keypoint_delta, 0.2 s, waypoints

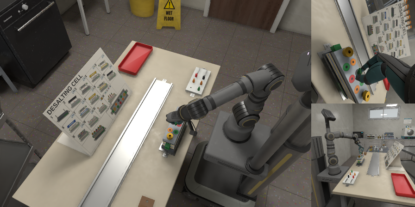R 86 901 563, 23 93 28, -96 17 24, 2, tips 13 28 105, 14 48 106, 6 38 53. Base. Camera 1033, 0 80 60, 100 0 0

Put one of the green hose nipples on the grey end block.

R502495510492508477500507473t502511497i501491497m500500500 B500500500
